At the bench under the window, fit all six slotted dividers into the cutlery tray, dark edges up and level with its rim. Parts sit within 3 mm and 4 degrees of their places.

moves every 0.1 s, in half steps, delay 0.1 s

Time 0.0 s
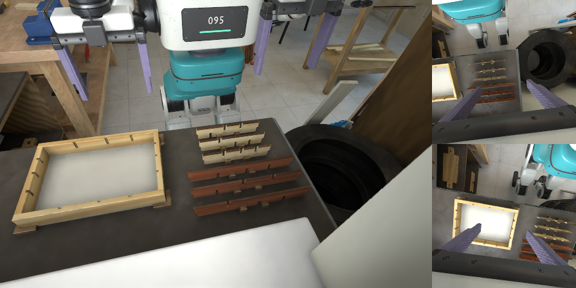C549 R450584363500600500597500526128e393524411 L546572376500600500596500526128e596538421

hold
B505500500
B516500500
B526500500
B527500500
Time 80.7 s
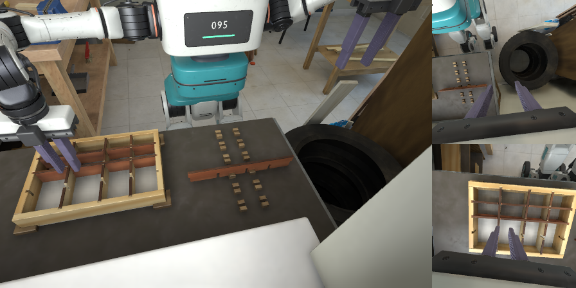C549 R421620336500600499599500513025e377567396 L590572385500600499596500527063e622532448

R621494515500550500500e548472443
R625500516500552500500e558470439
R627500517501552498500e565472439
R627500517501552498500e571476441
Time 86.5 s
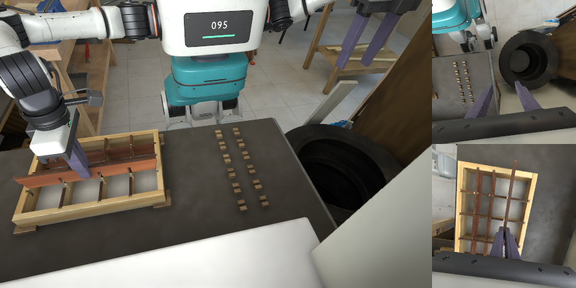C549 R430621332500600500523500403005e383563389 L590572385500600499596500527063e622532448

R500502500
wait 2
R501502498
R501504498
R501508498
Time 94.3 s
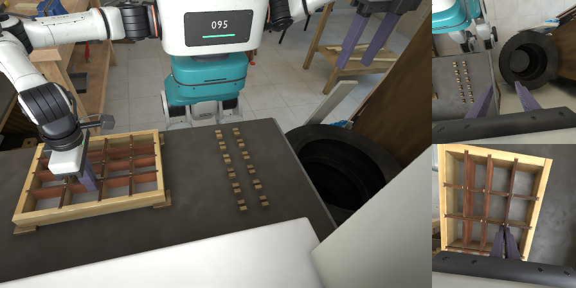C549 R430635332496600499523500403005e383567389 L590572385500600499596500527063e622531448

R500514500
R500502500
hold
hold
hold
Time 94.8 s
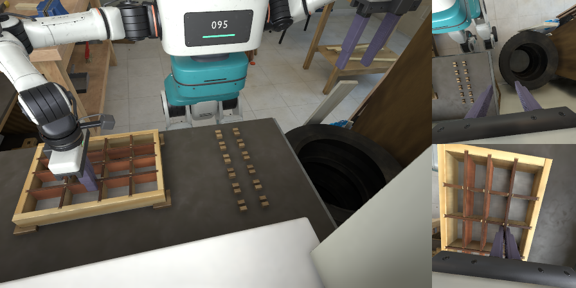C549 R430635332496600499523500403005e383567389 L590572385500600499596500527063e622532448

hold
hold
R500502500500500500520
hold
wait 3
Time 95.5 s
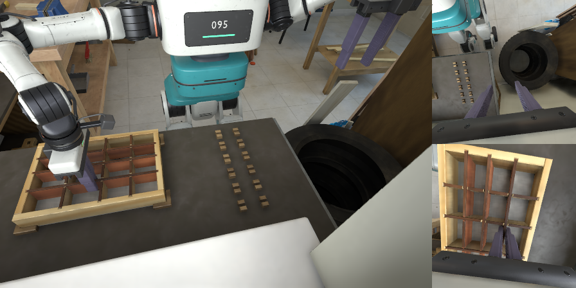C549 R430635332496600499523500403020e383567389 L590572385500600499596500527063e622531448

hold
hold
R500494500
R500486500
R500470500
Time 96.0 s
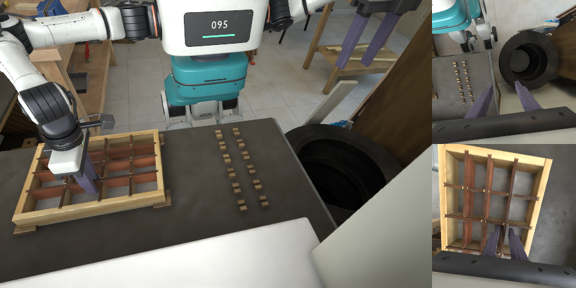C549 R430634332496600499523500403025e383567389 L590572385500600499596500527063e622531448

R500454500500500500507
R500440504
R496430514500500500526
R491426530
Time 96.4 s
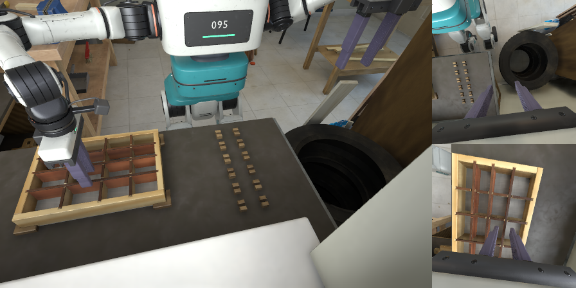C549 R430623332497600499523500403042e383565389 L590572385500600500596500527063e622531448

R489426547502500501519
R485432557
R484440559503500499507
R487456546
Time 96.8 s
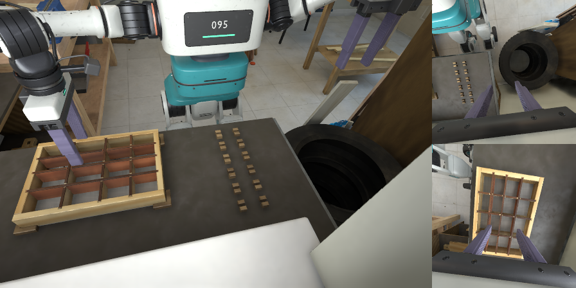C549 R427608343496600499523500403077e379563394 L590572385500600500596500527063e622531448

R492474531
R495488516
R498496506500500500500
hold
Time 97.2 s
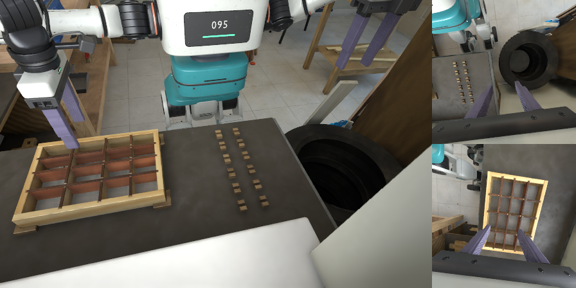C549 R425603348497600499523500403077e377563397 L590572385500600500596500527063e622532448

hold
hold
hold
hold
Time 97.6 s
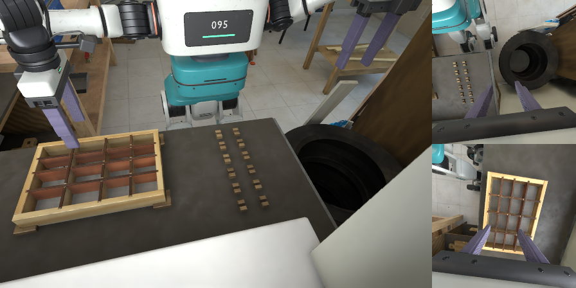C549 R425603348497600499523500403077e377563398 L590572385500600499596500527063e622531448

hold
hold
hold
hold
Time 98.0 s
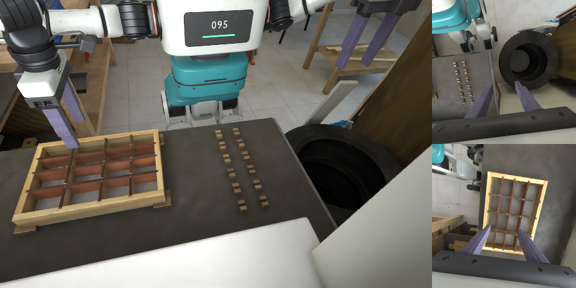C549 R425603348497600499523500403077e377563397 L590572385500600499596500527063e622531448

done
